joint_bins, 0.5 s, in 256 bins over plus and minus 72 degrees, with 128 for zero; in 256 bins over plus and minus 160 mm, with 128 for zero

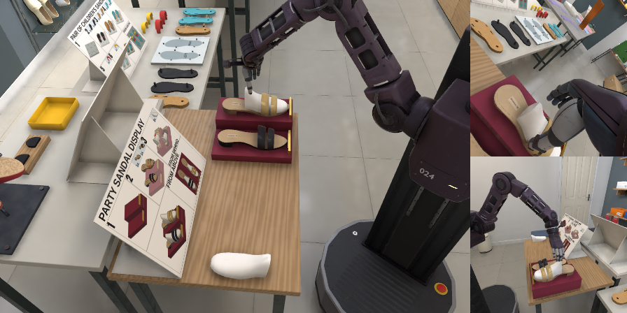R joints -2 143 -72 99 -59 44 -81, 109 -625 197, 3 9 -100, -68 -73 -9, 66, tips 12 0 105, 18 79 106, 3 79 106, -10 79 102, -23 78 91. Torso joints 555. Base. Camera 835 29 916, -47 -48 -74, -68 73 -5

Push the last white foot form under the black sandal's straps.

164 127 160 164 75 148 130 209 128 128 128 128 128 128 128 128 128 128 128 128 128 128 128 129 128 128 128
